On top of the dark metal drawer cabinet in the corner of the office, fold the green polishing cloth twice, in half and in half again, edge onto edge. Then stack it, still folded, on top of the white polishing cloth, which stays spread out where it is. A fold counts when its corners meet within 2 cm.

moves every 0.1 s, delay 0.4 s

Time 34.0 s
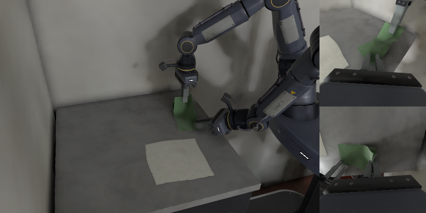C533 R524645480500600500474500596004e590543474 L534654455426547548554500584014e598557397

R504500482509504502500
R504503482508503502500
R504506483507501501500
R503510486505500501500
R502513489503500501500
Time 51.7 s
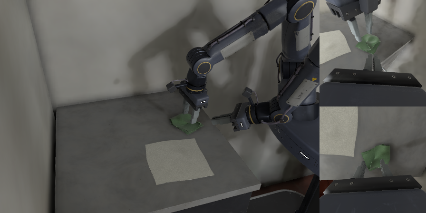C533 R527646453494599515457484589043e597547456 L548649452420547537542500591004e607548405

R502504500505499501497
R503508500509499502494
R504511500509500503500
R503512503508500504497
R502512505507500503500
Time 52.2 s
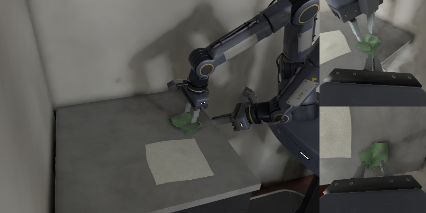C533 R527646454492598519464479591043e599547453 L548649452420547537542500591004e607548405

R501509506506500502492
R500506505
R501503504501500501488
R501502501
R502502497500500500486
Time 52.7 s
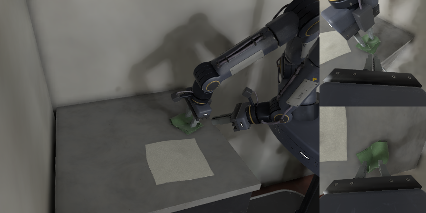C533 R528652455487593534465464587028e601553444 L548649452420547537542500591004e607548405

R503502495
R503502495
R503501496
hold
hold
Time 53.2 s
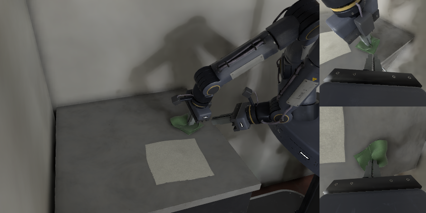C533 R529654456487593535465462586002e601555442 L548649452420547537542500591004e607548405

hold
R501497501 L509499494
R501494501499499500500 L517498486
R502493500500495500500 L525497479
R504494499501489501500 L530496476
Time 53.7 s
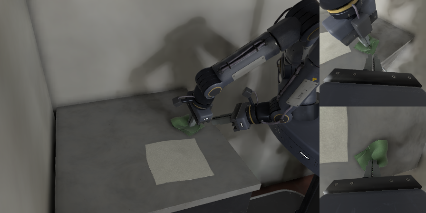C533 R529654454486592536465462586002e602555441 L548649452420547537542500591004e607548405

R507496498501485502500 L531496476
R510497497501482502500 L529496477
R511499496501481501500e515491503 L524497480
R510501496502481501500e514492503 L518498485
R508502497502484501500e510493504 L510499493
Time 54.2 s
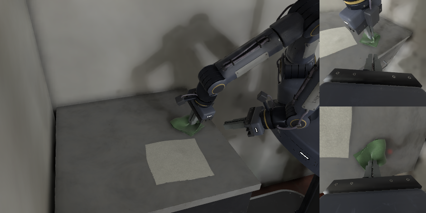C533 R530652454482592534457461581002e603553443 L559648443420547537542500591004e610546400

R507502498501486501500e507494505
R505501499500492500500
R503500500
R502500500
hold
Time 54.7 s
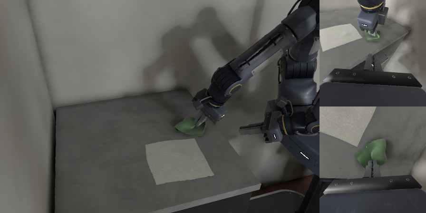C533 R535652452470591529434458563002e611548445 L569647435420547537542500591004e613544394

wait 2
R500498501496500495500 L497500502500499500509
R500497501492500490500 L493500503500497500500
R499497502490500488500 L487500506500497500500
R498496501489500487500 L483501507500497500500
R499496501489500487500 L478501508500496500500
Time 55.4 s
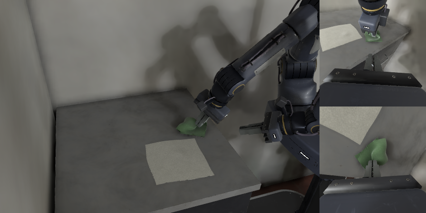C533 R536652452469591527431459560002e612547446 L569647435420547537542500591004e613544394

R499496501490500487500 L475500509499496500500
R499497501490500487500 L473500510499496500500
R500497500490500488500 L474501509500496500500
R500498500493501493500 L474503509500497500500
L474504508500497500500
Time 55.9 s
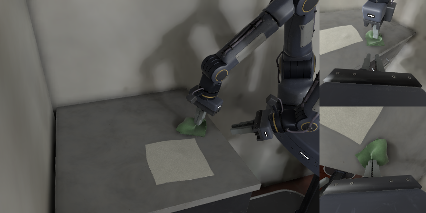C533 R535651452489599512425484565002e599542462 L561648438418547533537499593013e611545397

L477505507500496501500
L482505506500496501500
L487504504500497500500
L491503502500497500500
hold
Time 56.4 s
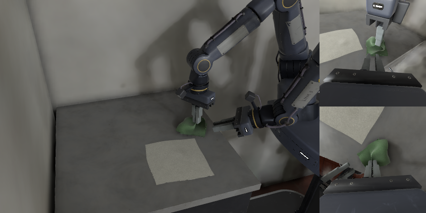C533 R534650452504600498425504566002e591543470 L546649443416547527531500595013e608548403

L500500500500499500500
L501499500
hold
hold
L502496499
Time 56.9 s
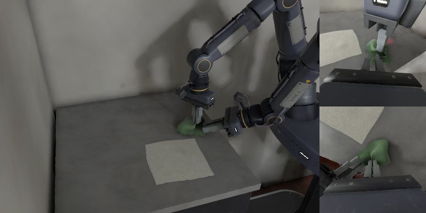C533 R534650452504600499425504566002e591543470 L539651445415547522525500597013e605551408

L502493498
L499494498
L495499499
R501499500 L495505500
L498509501
L500509500
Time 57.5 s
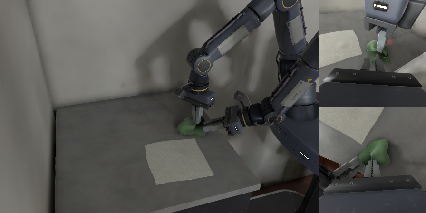C533 R534650452504600499425504566002e591543470 L540650444415547522525500597013e606550407

L501507500
L501505500
L501503500
L501502500
hold
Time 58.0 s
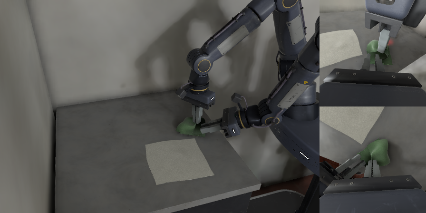C533 R534650452504600499425504566002e591543470 L538653444415547522525500597013e603552408

hold
R501499500500498499500 L501502500502500499500
R502499500500496499500 L501502499503500499500
R503500501500491499500
R504500503499487500500 L502502500501500499500
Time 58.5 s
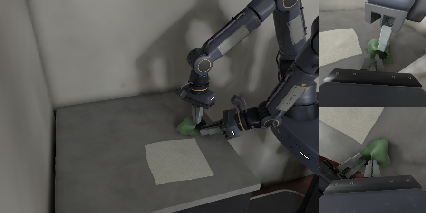C533 R534650452504600499425504566002e591543470 L538654444414547522525500597013e602553408

R506499505499483500500
R506498506499481500500
R506499506499481500500
R506499506499481500500
R506500505499483501500e501498506
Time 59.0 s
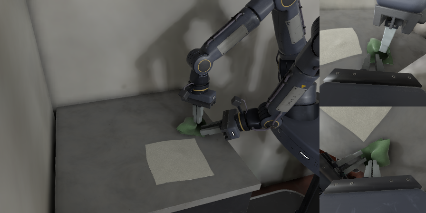C533 R535650453505600499416505554002e591543472 L538654444414546524525497597013e601554406

R505500504499486501500 L501502499500500499497
R504499503500489500500 L501502499500499499496
R502499503500492500500 L501502499499499499509
R502499501500495500500 L502502499499500499500
hold
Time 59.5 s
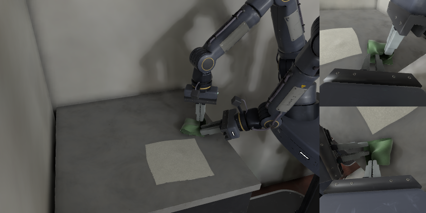C533 R538650456505600499403505524002e591541477 L538654445414546524525497597013e601554406

L501502498
hold
hold
hold
R501501500501501499500
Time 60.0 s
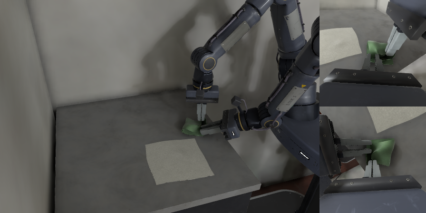C533 R538650457505600499401505514002e591541479 L538654445415546524525496597012e602554406

R502503500501502499500
R502503499500503500500
R502502499500504500500 L502501499
R502501499 L506499498499501500500
R502500499500501501500 L512496496499503500500
R502499499501500503500 L519492493499503500500
R502499499501500506500 L525488491500503500500
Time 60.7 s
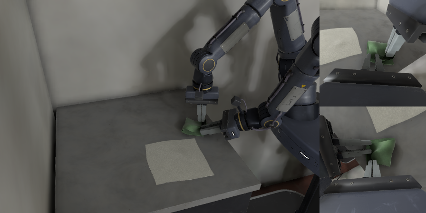C533 R539652457506600499402506517002e591541478 L538654445415546524525497597012e602554406

R502499500502500510500 L529489489500504500500
R503499500503500513500 L531492486499504500500
R503500499505500515500 L532493485499504500500
R503500499505500516500 L532493485499504500500
R503500499505500516500 L532493485499503500500
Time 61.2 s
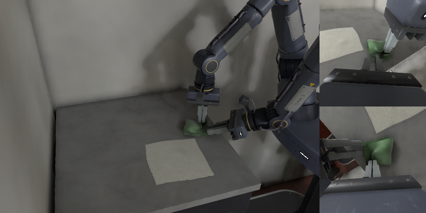C533 R539652456501600500402501519002e592540477 L545651442416547527529498596012e605550403

R503500500504500516500 L531493485499503500500
R502500500504500516500 L530493486500504500500
R502500500504500514500 L527494487500504501500
R501500500503500511500 L522496490499503501500
R501500500502500508500 L515497493499503500500
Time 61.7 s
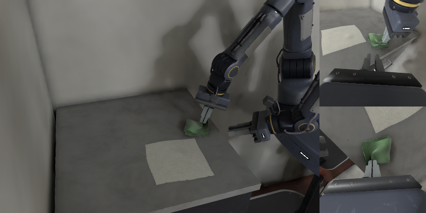C533 R540652456476597507405475518002e604537470 L561647434418547532535499594012e612544395

L508498497
hold
R501500501500500501500
hold
hold
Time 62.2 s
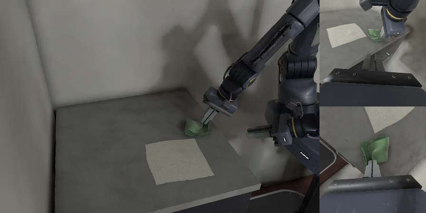C533 R541652456455588512413453516002e616539456 L573645428420547536541500591012e617542387

hold
hold
R498498501500500500510
R496497501500500500520
R496496501
